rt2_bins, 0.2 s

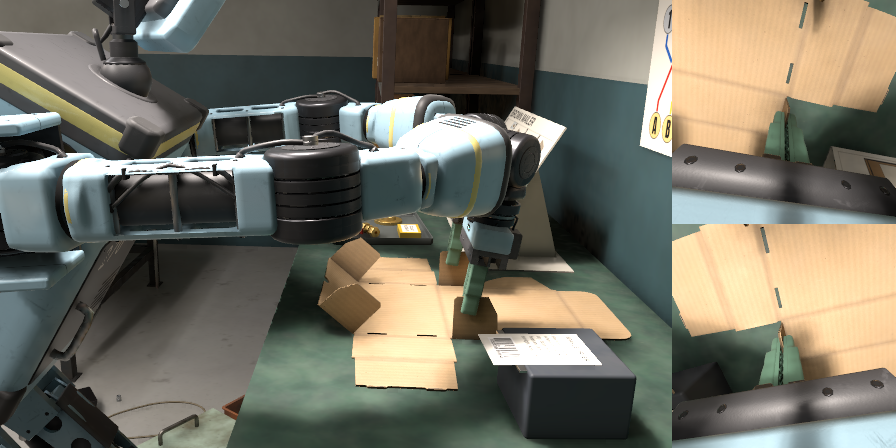R 614 -99 914, -15 1 -99, 6 100 0, 2. L 628 110 914, -15 1 -99, 6 100 0, 2. Base. Camera 422 -941 1253, 1 97 -26, 100 0 1

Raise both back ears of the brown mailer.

0 124 129 128 126 106 128 255 123 128 128 127 107 128 255 128 128 128
